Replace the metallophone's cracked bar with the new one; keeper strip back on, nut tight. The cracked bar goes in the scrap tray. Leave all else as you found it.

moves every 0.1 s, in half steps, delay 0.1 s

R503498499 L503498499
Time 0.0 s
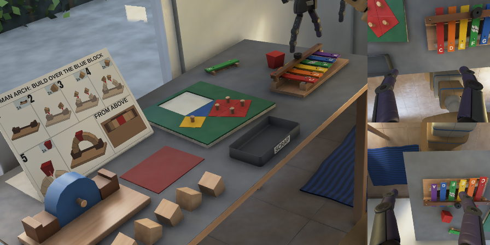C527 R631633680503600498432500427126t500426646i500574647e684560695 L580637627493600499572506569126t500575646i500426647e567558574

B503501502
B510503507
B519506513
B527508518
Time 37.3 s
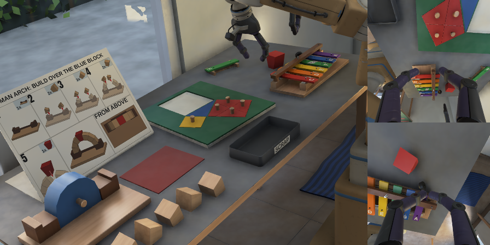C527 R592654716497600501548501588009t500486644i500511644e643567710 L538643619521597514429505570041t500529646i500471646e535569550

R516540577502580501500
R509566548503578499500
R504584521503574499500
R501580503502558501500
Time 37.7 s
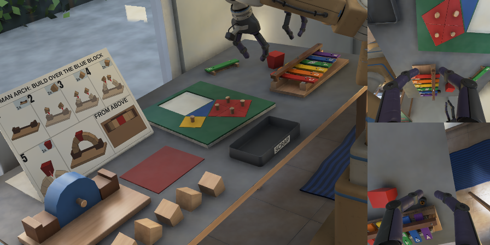C527 R595666729499600503589500546022t500480646i500519646e643577716 L538643619521597514429505570041t500529646i500471646e535569550

R502566496502544501500
R502546496502524501500
R503528499501508503500t500494500i500506500 L505498502
R503510499t500489500i500511500 L517502516501500498500
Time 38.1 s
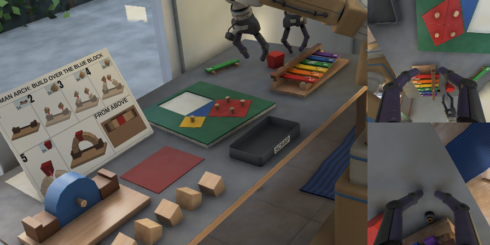C527 R595679729500600504598500520023t500480646i500520646e641588717 L538643619521597514429505570041t500529646i500471646e535569550

R503502499i500510500 L530506535
L546506560
R504496500 L560506577503500499500
R504480500 L566508584
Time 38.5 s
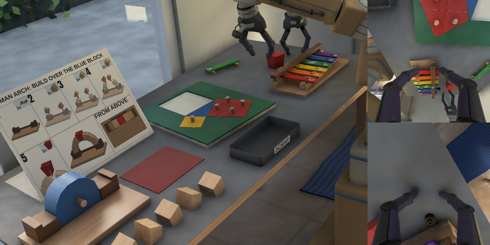C527 R595681729499600504598500520043t500470646i500530646e642589718 L546645629522597515429505570041t500529646i500471646e535569558

R503460499499504502500 L568510583
R503436499497518501500 L569512581503500499500e529504587
R505422498496534500500 L569514581
R512420477496552500500e519458502 L568514578503498499500
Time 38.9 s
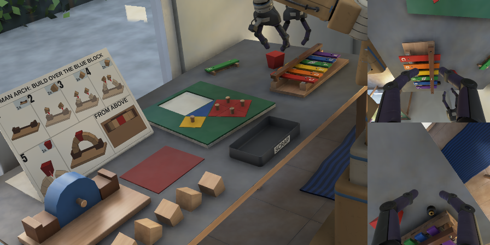C527 R595668729498600503600502507044t500469646i500530646e645582719 L562648650523596515429505570041t500529646i500471646e541570581

R523432453495564502500e532454507 L568512578503498499500
R536462433495562502500e538466513 L571514577504500500500
R546494422494556499500 L570522575504500500500
R544508415494554499500e528504517 L558542567503500497500
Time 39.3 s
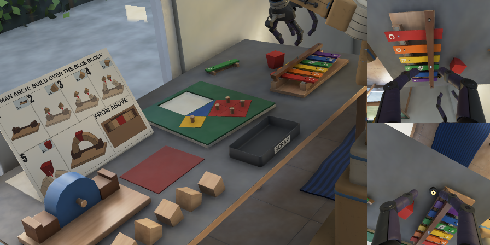C527 R600660718497600501594503467044t500469646i500530646e652575721 L576652666523596516429505570041t500529646i500471646e549573594

R539510417494548499500e517502510 L541558555
R528506432494538499500e507500503 L522558534
R518502455495524498500 L509544515504498500500
R509498475496512498500 L501524503
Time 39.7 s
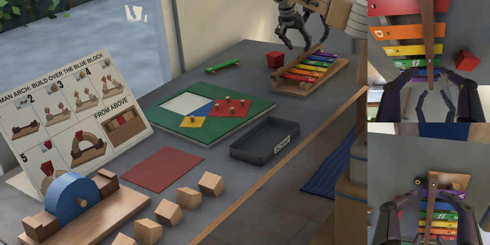C527 R607662702496600498579502438044t500469646i500530646e657575724 L584663676525595517429506570041t500529646i500471646e558581606

L499506497502500501500
R502498496
hold
hold
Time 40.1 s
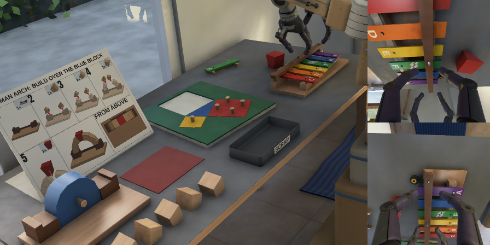C527 R608662701497600497577501436044t500469646i500530646e657575724 L584665677524595518429505570041t500529646i500471646e558583607

hold
R500496496
R498496495 L496496494
R498498495
hold
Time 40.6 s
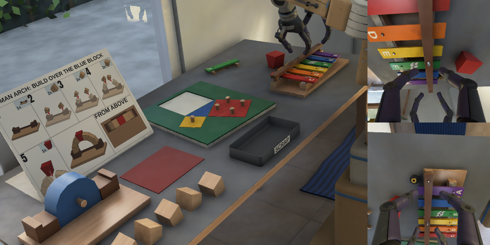C527 R608662700497600497577501436044t500469646i500530646e657575724 L583665676524595518429505570041t500529646i500471646e558583607

L502498496
hold
R498496499500494500500
R494496504498478499500
R487496510496460498500
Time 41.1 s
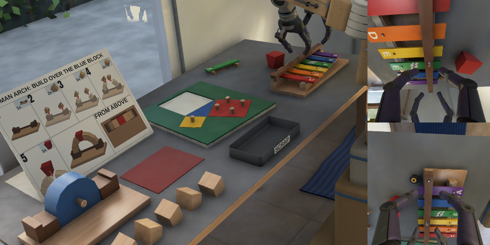C527 R607662701497600497579500439044t500469646i500530646e656575724 L583665676524595518429505570041t500529646i500471646e558583606

R481498518494442499500
R477498523491430500500
R475500522490426502500
R478506521488426503500
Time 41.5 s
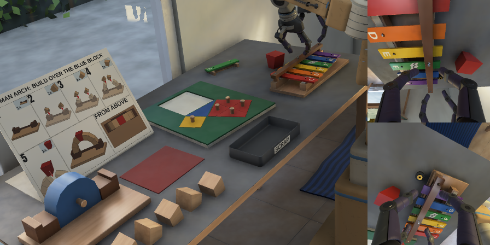C527 R604662705500600491596497474044t500469646i500530646e653575722 L583665676524595518429505570041t500529646i500471646e558583606

R480516522481424503500
R483526519476432500500
R490542513471450496500
R493548506470466493500
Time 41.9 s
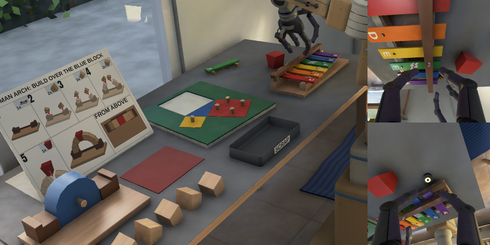C527 R600666711508597478596499528044t500469646i500530646e643578716 L583665676524595518429505570041t500529646i500471646e558583606

R496538500477478497500
R498522495485488500500e458560466
R501508494
hold
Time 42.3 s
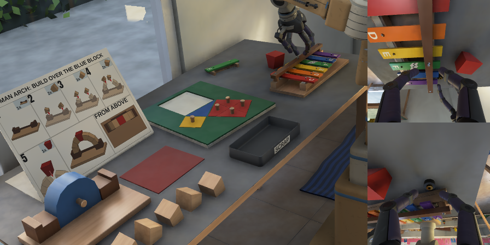C527 R598674713517591463589502545044t500469646i500530646e630591707 L583665676524595518429505570041t500529646i500471646e558583606

hold
R504498495500500500500
hold
R503502497
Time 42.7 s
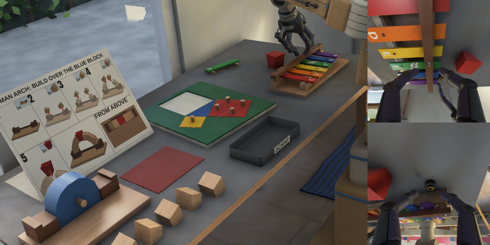C527 R598675712516591462589503545044t500469646i500530646e630592706 L583665676524595518429505570041t500529646i500471646e558583606

R508512497501498498500
R511522496
R511524496
R511518496503500499500
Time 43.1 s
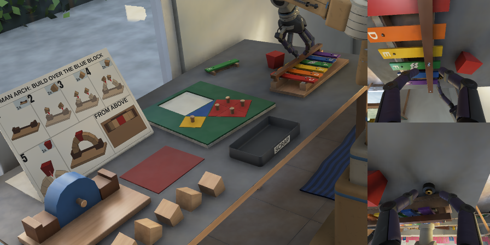C527 R599679712518591463589502546044t500469646i500530646e629594706 L583665676524595518429505570041t500529646i500471646e558583606

R508508497
hold
R503500497500500500500
hold
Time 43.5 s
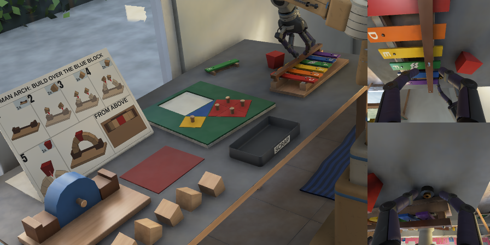C527 R600681712518591463589501547044t500469646i500530646e630596707 L583665676524595518429505570041t500529646i500471646e558583606

hold
R503502493t500501500i500499500
R502504490t500507498i500490498
R504504491501502498500t500513497i500481495
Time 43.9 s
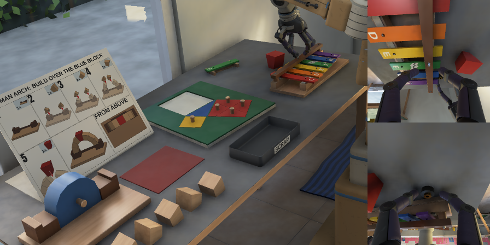C527 R599681712518591463589502546044t500470646i500531646e630596707 L583665676524595518429505570041t500529646i500471646e558583606

R503500493t500516495i500475492
R503488497505500502500t500516496i500480493
R504476502510498507500t500514496i500483495
R502474514520488515500t500508498i500491498
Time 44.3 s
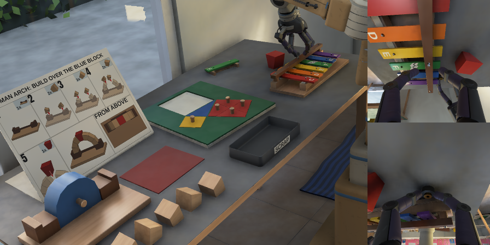C527 R599680712516592465589502546022t500479644i500518643e630595707 L583665676524595518429505570041t500529646i500471646e558583606

R498480523525480522500t500503500i500496500
R497486516517484516500t500504500i500493499
Rt500503500i500494499
R500496496502500501500t500506499i500492498
